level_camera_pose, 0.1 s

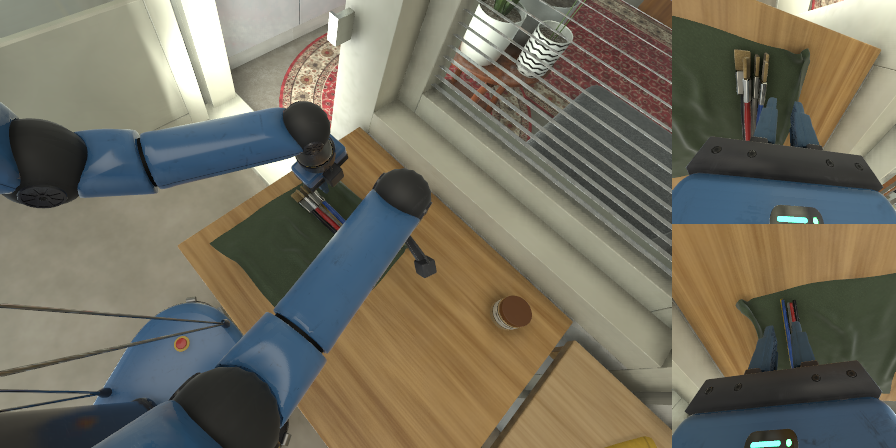R 143 598 247, 9 99 10, -70 13 -70, 23. L 41 605 393, 22 95 21, 68 -31 66, 22. Base. Camera 679, 9 90 43, 100 -9 0
R536649312509599510430513430023 L510651348522595521568469566022 B500500500

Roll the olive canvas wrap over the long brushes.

R536650314510599511429515431027 L511651349522595521568470566027
